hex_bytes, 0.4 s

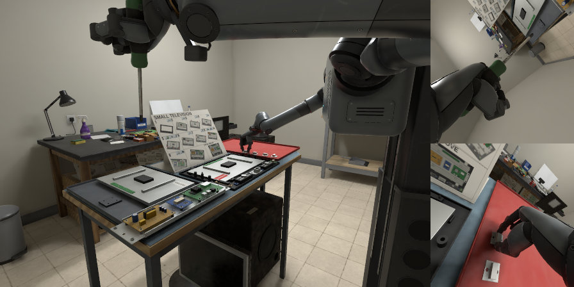R 183 346 1377, -2 100 2, -63 -3 78, 9, tips 16 28 123, 25 63 125, 6 45 63, -14 43 56. L -193 -84 396, -99 12 -12, 10 -13 -99, 0, tips 23 -36 94, 25 -44 66, 6 -38 66, -13 -38 60. Base. Camera 370, 0 22 98, 100 1 0

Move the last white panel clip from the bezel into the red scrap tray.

800800825800800800FFF800800800800800800800800800800800800800800800800800800FFF800800800800800800800800800800800800800800800
